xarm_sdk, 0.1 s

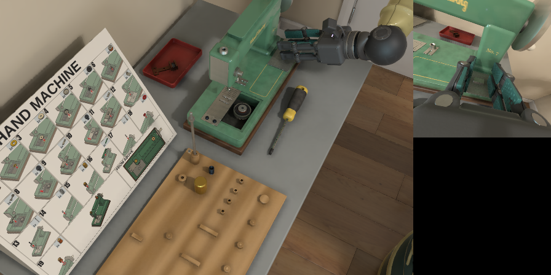R 771 -224 89, 89 -21 -41, -23 -97 0, 36. Base. Camera 727 605 840, 17 -54 -82, -96 -29 -1
arm.set_servo_cartesian([771.1, -223.9, 88.6, -179.8, -65.7, -13.3])
arm.set_gripper_position(275)
base.move(0.0, 0.0, 0.0)

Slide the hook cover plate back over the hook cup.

arm.set_servo_cartesian([775.8, -224.8, 84.6, -180.1, -65.7, -12.9])
base.move(0.1, 0.0, 0.0)
